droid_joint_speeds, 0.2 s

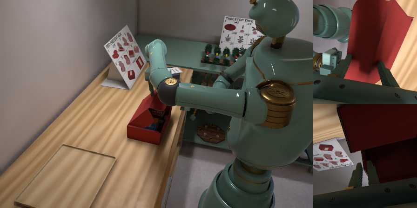R joints 35 33 -81 121 -22 -99 119, 464 -108 916, 100 -1 -9, 1 100 2, 13. L joints 93 4 -81 73 133 -123 23, 487 -21 990, -15 -1 -99, 99 2 -15, 65. Torso joints 313. Base. Camera 244 927 1597, 22 -80 -56, -95 -30 5

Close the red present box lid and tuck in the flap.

[0.02, 0.55, 0.11, 0.75, 0.80, -0.06, -0.64, 0.88, 0.02, -0.01, 0.00, -0.02, 0.02, -0.01, 0.00, 0.41, -0.006, 0.000, 0.000, 0.00]
